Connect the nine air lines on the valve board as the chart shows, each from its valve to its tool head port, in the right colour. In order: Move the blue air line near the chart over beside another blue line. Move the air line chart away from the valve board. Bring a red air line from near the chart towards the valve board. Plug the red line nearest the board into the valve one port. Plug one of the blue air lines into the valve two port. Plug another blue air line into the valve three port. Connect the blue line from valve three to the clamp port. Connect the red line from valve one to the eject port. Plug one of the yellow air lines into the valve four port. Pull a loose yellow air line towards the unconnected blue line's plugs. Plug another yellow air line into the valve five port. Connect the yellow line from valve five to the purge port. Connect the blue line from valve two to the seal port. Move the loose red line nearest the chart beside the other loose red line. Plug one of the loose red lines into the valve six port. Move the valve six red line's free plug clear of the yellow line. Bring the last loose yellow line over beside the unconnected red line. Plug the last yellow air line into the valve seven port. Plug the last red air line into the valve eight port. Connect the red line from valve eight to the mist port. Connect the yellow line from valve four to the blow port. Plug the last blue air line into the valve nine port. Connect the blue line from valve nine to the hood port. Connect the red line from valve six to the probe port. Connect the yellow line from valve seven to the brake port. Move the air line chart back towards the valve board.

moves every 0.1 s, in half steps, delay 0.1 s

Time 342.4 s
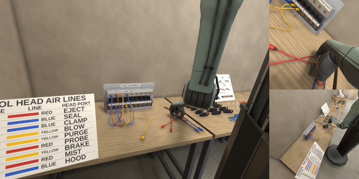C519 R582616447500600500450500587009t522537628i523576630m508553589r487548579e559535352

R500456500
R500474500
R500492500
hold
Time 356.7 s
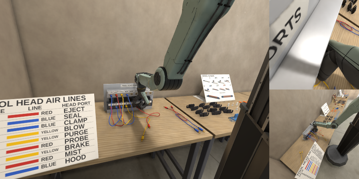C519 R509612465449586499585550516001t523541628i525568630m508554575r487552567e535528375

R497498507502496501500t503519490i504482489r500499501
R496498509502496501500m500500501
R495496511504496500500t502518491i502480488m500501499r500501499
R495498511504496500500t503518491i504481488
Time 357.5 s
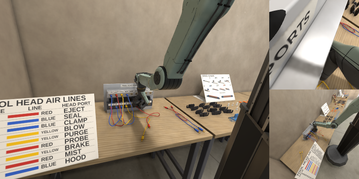C519 R508612466449586499584550520000t522543628i525568630m508554576r487552568e535528376

R491496514
R492496516
R491496518
R490496520
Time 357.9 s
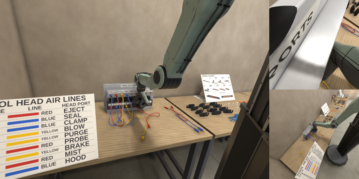C519 R508612467449586499584550520000t522543628i525568630m508554576r487552568e535527377

hold
hold
hold
R497498505t502509496i502489495
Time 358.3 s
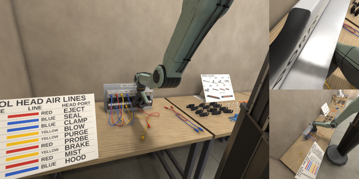C519 R508612468449586499584550520000t522543628i524568630m508554576r487552568e535527378

R500498500t499500500i500499500
R501500498t500499500i500501500
hold
Rt500500499i500500499
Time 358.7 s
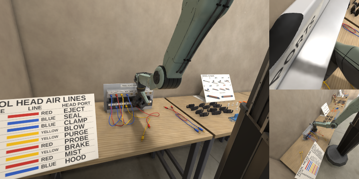C519 R508612468449586499584550521002t522541628i524570631m508554576r487552568e535527377

Rt500499499i500500499
R500500500t500495500i500505499m500500501r500500501
R500498500t500493501i499507499m500499506r500498505
R509488495i499507500m500498509r500497508
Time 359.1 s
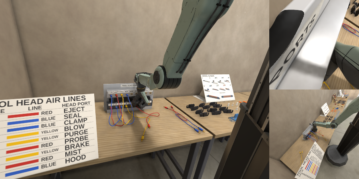C519 R508612468449586499584550521006t522538628i524572630m508554577r487552568e535527377

R518476491t500499501i499503501m500498509r500497508
R521470488i500500501m500500507r500499506
R522466486503502499500r500499504
R522460486512504499500m500500503
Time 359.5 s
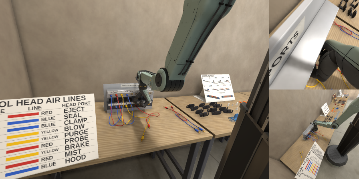C519 R512606466449586500584550521010t522536629i523577631m508552587r487549577e537529374

R517454484518508500500
R508446475522508504500r500500501
R496442467522506509500
R489452468517504510500
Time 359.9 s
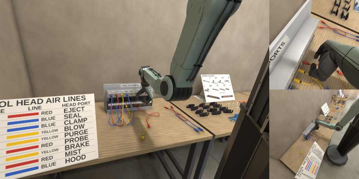C519 R515595462448584515585548523009t522536629i524577631m508552589r487548579e540534361

R486468478512504508500
R492486489
R496498498501500503500
hold
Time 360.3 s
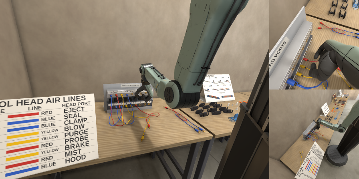C519 R512589458445580522583550525009t522536629i524577631m508552589r487548580e542536351

hold
R504500495503490499500
R510502494504478500500
R514506489508466502500
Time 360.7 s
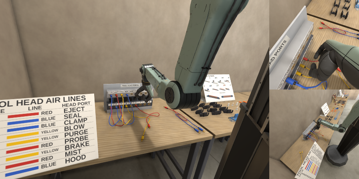C519 R513589457444580520581550530009t522536629i524577631m508552589r487548580e543536350

R518508486511456501500
R519508483512450499500
R520508481513448500500
R519510478515448501500
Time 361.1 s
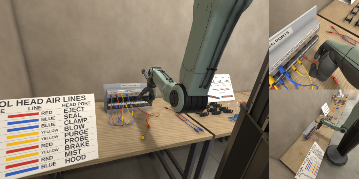C519 R517591454439579505565546560009t522536629i524577631m508552589r487548580e546537345

R517510479515448501500
R517512479516448499500
R516512476516448499500
R514512476518448500500
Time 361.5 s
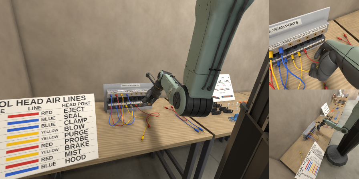C519 R520593448440579490535537586009t522536629i524577631m508552589r487548580e547538340

R514512476518448500500
R515512474518448500500
R514512476520448501500
R514512476520448501500
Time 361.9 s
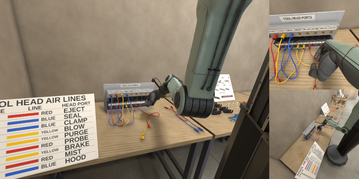C519 R524596442447582478498524597009t522536629i524577631m508552589r487548580e548538340

R515512474521448499500
R513514473522448500500
R511516472521446501500
R513516473521446501500
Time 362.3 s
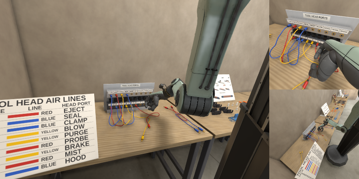C519 R527599436457586473459508591009t522536629i524577631m508552589r487548580e549538342

R512516475521448501500
R509516476521446503500
R508518475521446503500
R504518478523448502500
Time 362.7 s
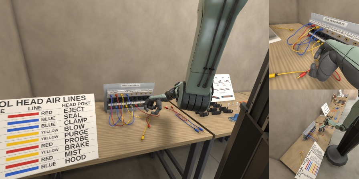C519 R530603430466590472426493567009t522536629i524577631m508552589r487548580e552537348

R501520479521446501500
R497520483521446501500
R494522486520446501500
R492524489518448500500
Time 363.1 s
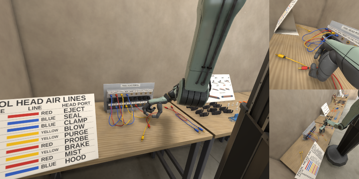C519 R530608426476594477406483529009t522536629i524577631m508552589r487548580e553536355

R492522494518452500500
R494518495514460498500
R495512497510472498500
R497506501507484499500
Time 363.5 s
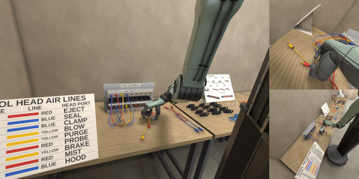C519 R529613425484597482402482494009t522536629i524577631m508552589r487548580e553534363

R498502499503492499500
R500500500500498500500
hold
hold
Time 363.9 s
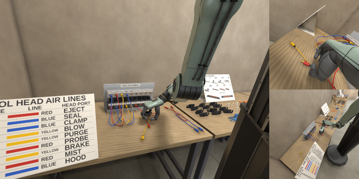C519 R529613425485597483402482488009t522536629i524577631m508552589r487548580e553533364

R500514487498502499500
R501528476
R501534480500502500500
R500534491
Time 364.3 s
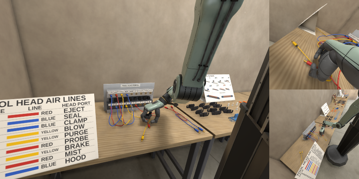C519 R529617422485597482402483489009t522536629i524577631m508552589r487548580e553533363

R504526497500498496500
R506516501502494492500
R505508503503492490500
R508504502502490487500
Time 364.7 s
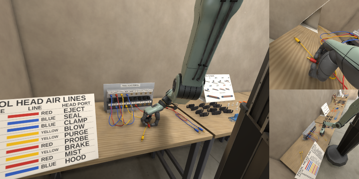C519 R530622421489598482402486487008t522537629i524577631m508552589r487548580e553533365

R509502500502488486500t500499500
R509502500502488487500
R509504500501490489500
R508504502503492490500
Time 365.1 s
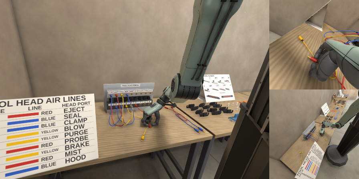C519 R532623422500599483402496478009t522536628i523578630m508552589r487548580e552533365

R506504501i500498500
hold
R504504500499500497500
Ri500497501
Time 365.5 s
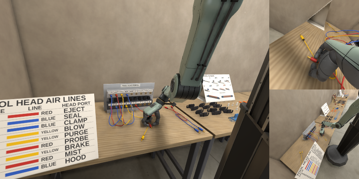C519 R533622422503599485403499476010t522536628i523577630m508552589r487548580e551533365

hold
R501504498
Rt500501500i500500501
R503506499500500500500t500504500i500501500
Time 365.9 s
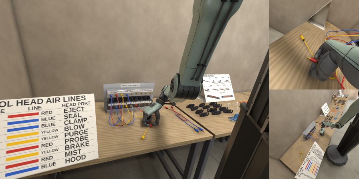C519 R533622422504599484403500476009t522536628i524576630m508552589r487548580e551533365

hold
hold
Rt500502500i500501501
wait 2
Rt500502500
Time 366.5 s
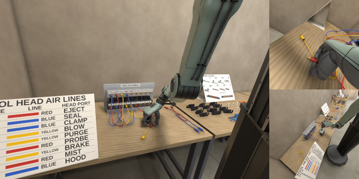C519 R533623422504599484403500476004t522541629i524577630m508552589r487548580e551533365

Rt500502500
Rt500502500
Rt500502500
Rt500502500
Rt500502500
Rt500502500
Rt500502500
Rt500502500
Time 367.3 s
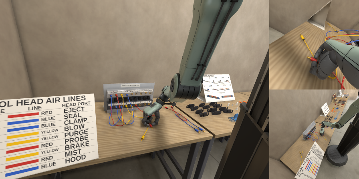C519 R533623422504599484403500476001t522545629i524577630m508552589r487548580e551533365

Rt500502500
Rt500503500
hold
Rt500498500
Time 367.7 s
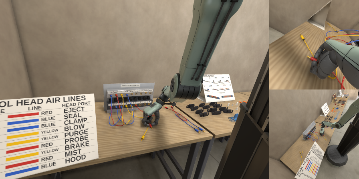C519 R533623422504599484403500476000t522547629i524577630m508552589r487548580e551533365

Rt500500498i500497500m500500499r500500499
Rt500503497i500495499m500499496r500500496
R501502498t501505497
R501498498m500500496r500500496
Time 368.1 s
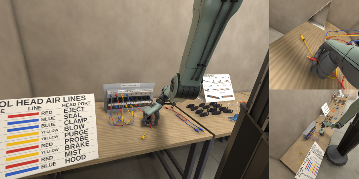C519 R533623422504599484403500476000t522547627i524576629m508552587r487548577e551533365

R501490498i501496499m500500496r500500497
R501482498m500500496r500500497
R500474500t500503499m500500496r500500497
R500470500m500500496r500501497
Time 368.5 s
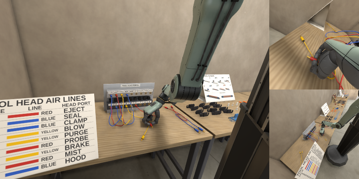C519 R533620422504599484403500476000t523548627i524575630m508551582r487548573e551533363

R500468500m500500496r500501497
R500474500t500504498r500501497
R500480500m500501498r500501497
hold
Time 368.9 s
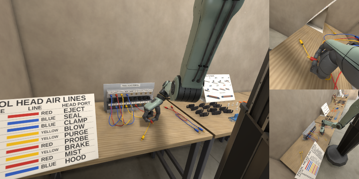C519 R533613422504599485403500476000t522548627i524575630m508551578r487549569e551534361

hold
R500502500i500496499m500502499r500502499
R499516502
R497530501500498500500
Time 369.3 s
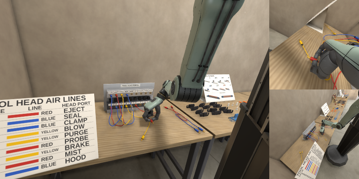C519 R533613422504599484403500476000t522548627i524575630m508553576r487551567e551534361

R498534499
R500530500
R502524501
R500520500
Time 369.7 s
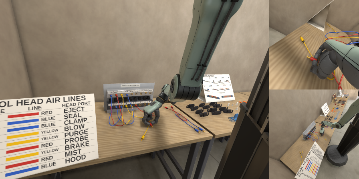C519 R533620422504599484403500475000t522548627i524575630m508554576r487552567e551533364

hold
R500502500
hold
hold
Rt501503499m500500501r500500501
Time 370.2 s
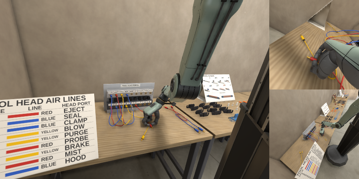C519 R533622422504599484403500475000t522548627i524575630m508554576r487552567e551533365

Rt500497500i500498499m500499505r500498505
Rt500491501i500501500m500498510r499500508
Rt500489502m500500509r500497510
Rt500491501i500502501m500500507r500498508
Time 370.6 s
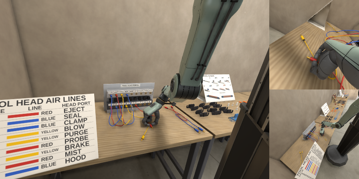C519 R533622422504599484403500475000t522544628i524575630m508553581r487550572e551533365

Rm500500505
Rt500499500
Ri499502501
R500498500
